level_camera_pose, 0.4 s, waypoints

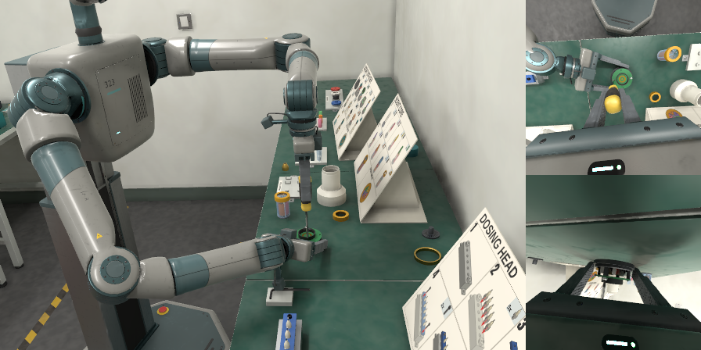R 58 762 1130, 40 44 80, -89 0 45, 91. L 60 591 1096, 0 100 1, 3 -1 100, 29. Base. Camera 780, -4 44 90, 100 9 0
R514691533540544580411500545091 L515648524500600501503499600029 B500500500

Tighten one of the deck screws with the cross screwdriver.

R515691533540544580411500545081 L515649523500600500584500554000
